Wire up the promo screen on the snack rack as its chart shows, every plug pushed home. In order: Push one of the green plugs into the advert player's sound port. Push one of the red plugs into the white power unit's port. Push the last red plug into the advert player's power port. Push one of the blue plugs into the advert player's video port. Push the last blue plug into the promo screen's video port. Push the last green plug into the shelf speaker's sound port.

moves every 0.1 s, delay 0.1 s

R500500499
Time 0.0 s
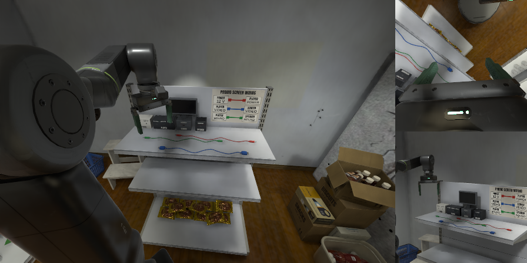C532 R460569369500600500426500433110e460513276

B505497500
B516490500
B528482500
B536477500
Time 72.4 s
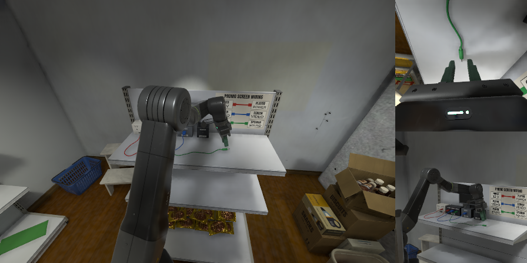C532 R537620410526596504485500599028e480534331

R500520499
R500515498
R499509498
hold
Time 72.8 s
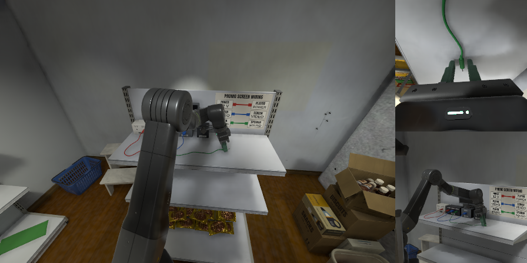C532 R537629410526597503487500599028e481536334

hold
R500500499500500500472
hold
hold
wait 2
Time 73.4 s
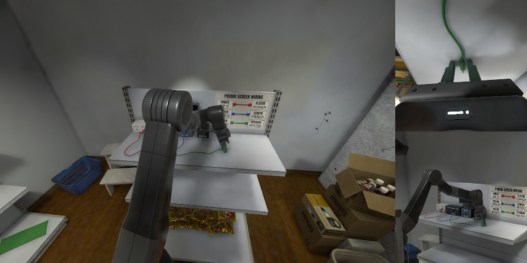C532 R537630410526596504487500599022e481536334

hold
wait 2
R500495499
R500488500
R497477501500498500500
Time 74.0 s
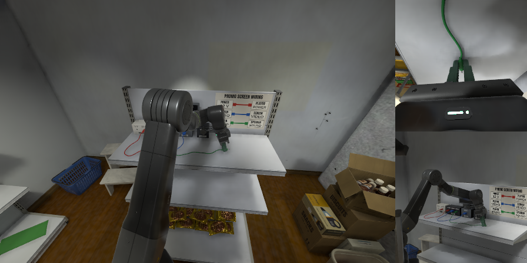C532 R537629410526596503487500599010e481536334

R494470501500494500500
R490472504500488500500
R487480507500484500500
R485489508500482500500
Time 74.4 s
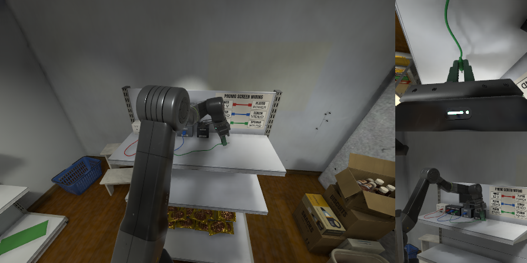C532 R535619412526596506477500597010e479533330

R485496508500481500500
R484499508500481500500
R484499508501481500500
R484499508501480501500
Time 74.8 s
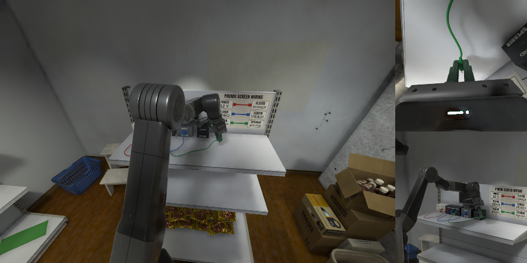C532 R528616415523597512451500587010e477532329

R484499508500480501500
R484499509500481500500
R483499509500481500500
R484499509500480500500
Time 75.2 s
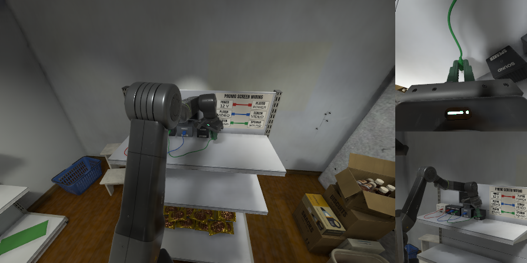C532 R521616420518597519427500569010e475531328

R485499508500480500500
R485499508501481500500
R483499508501481500500
R484500508500481500500
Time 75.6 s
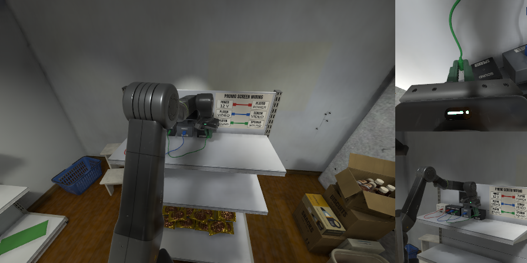C532 R515616424512596524410500544010e473531329

R485502508500481500500
R486506508500483500500
R488509508500486500500
R493510508500492500500
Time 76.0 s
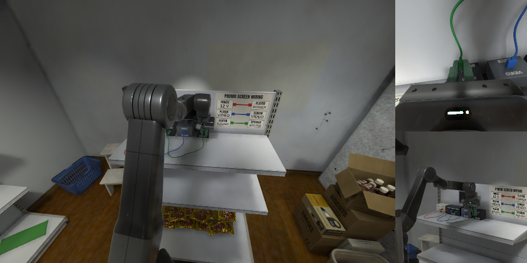C532 R508618428505596526402500518010e472532331

R498508508500496500500
R500504506
R500501503
hold
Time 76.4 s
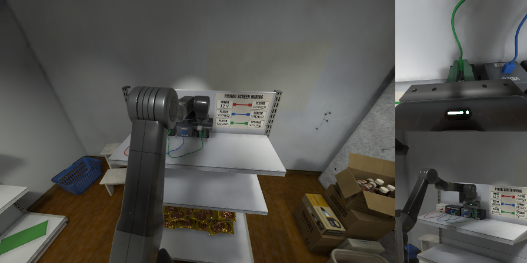C532 R507621432503597526400500509010e473535334

hold
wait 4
R501499498
hold
R500499499
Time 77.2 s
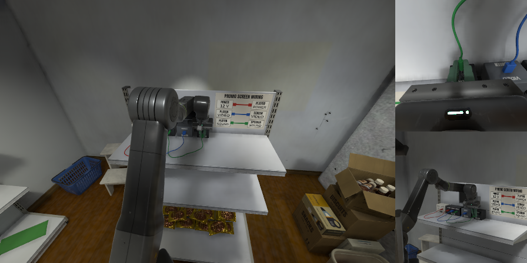C532 R507622432503597526400500509010e473535335

hold
hold
R500499501
R500498503
R500499504
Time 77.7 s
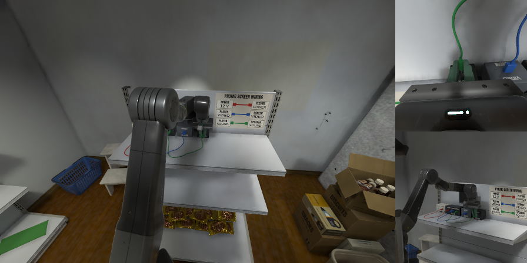C532 R507621432503597526400500509010e473536335

R500499505
R500499505
R501498505
R501499505
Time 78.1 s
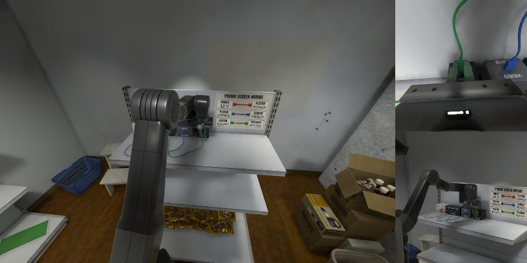C532 R507621435502597526400500509010e473537337

R501499505
R501498506
R501498507
R501499508
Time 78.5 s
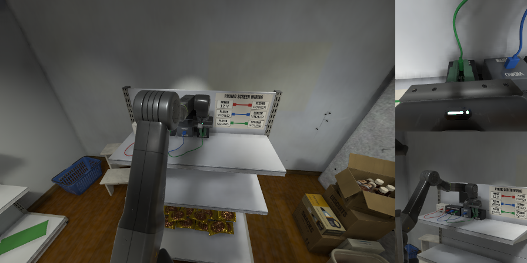C532 R507621437502597525400500509010e474539339

R501499507
R500499499500500500500
R500499499501500500500
hold
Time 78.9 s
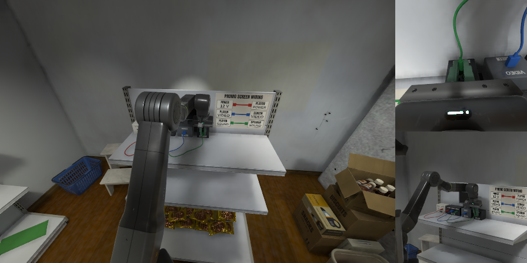C532 R507621438502597524400500509010e474540340

hold
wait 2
R500499499501501500500
R500499497
hold
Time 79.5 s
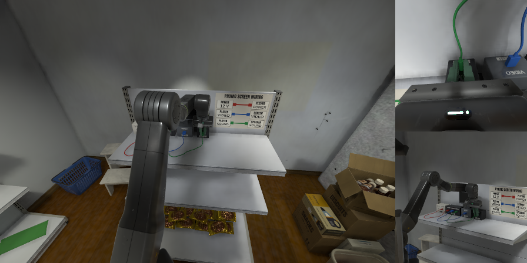C532 R507621437502597525400499510010e474539339

hold
R501498497500500499515
R501498497500500499513
R500498497500500500500
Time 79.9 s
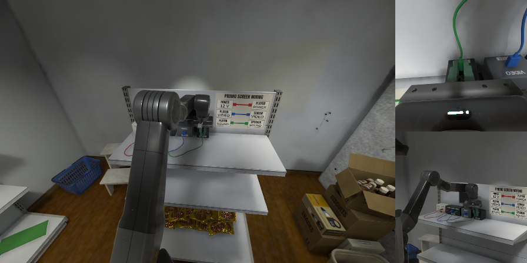C532 R507621437503597526400500510010e474538338

hold
hold
hold
R500500499
hold
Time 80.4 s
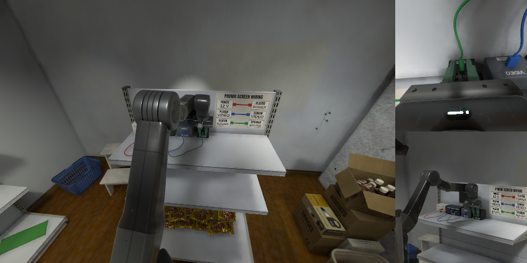C532 R507621437502597526400500510023e473538338

hold
hold
R500495499
R500491499
R500485498
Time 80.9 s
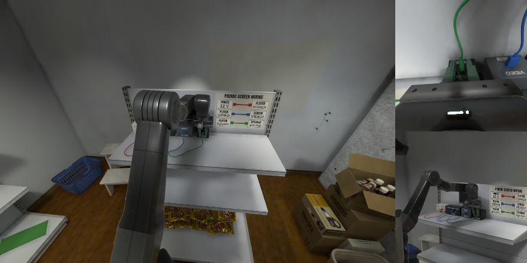C532 R507621437502597526400500510023e473538338

R499479497
R497472494501500500500
R495468489503500500537
R490467481505500499500
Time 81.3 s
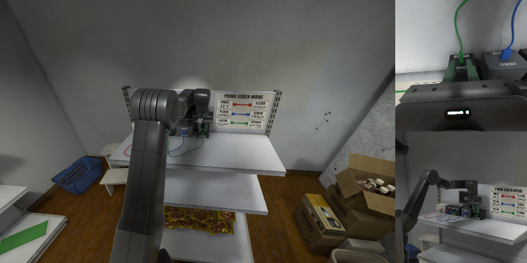C532 R507612436502596526400500510023e473536335

R485467474506500499500
R482467468507500499500
R483469465507500500500
R485473467507500500500
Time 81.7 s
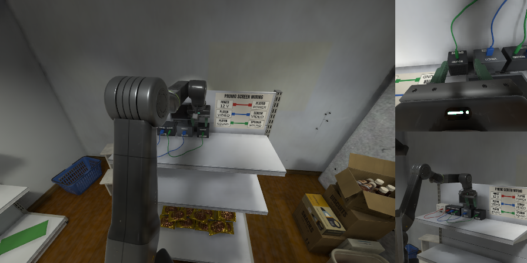C532 R501598426504594535400500510060e469525319

R487478473506500499500
R490486482504500499500
R493493490502500500500
R497498496
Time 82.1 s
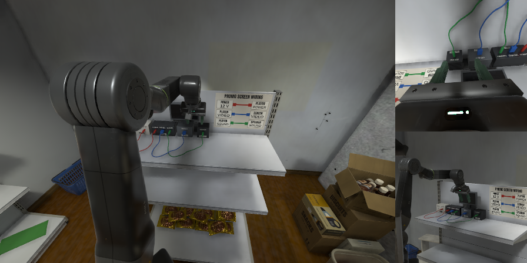C532 R496589415505590543400500510060e465518303

hold
hold
hold
R499499498
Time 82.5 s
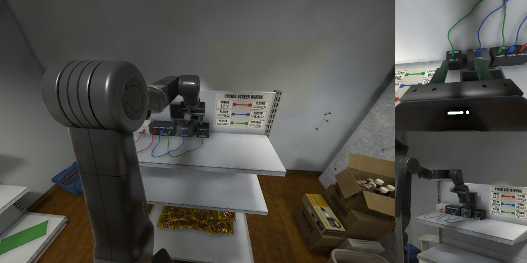C532 R495589414504590544400500510060e465517302

hold
hold
hold
hold
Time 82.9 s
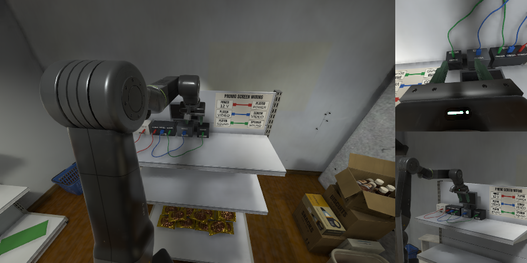C532 R495589414504590544400500510060e465517302

hold
hold
hold
hold
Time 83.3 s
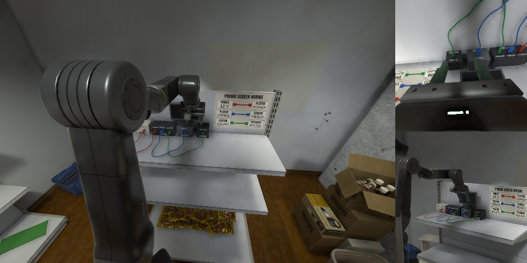C532 R495589414504590544400500510060e465517302

hold
hold
hold
hold
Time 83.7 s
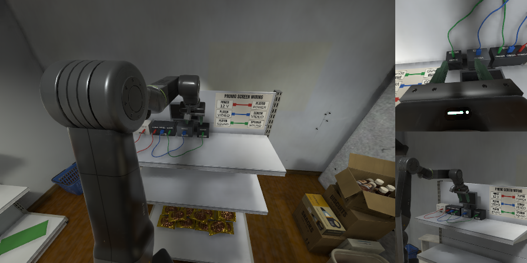C532 R495589414504590544400500510060e465517302

done
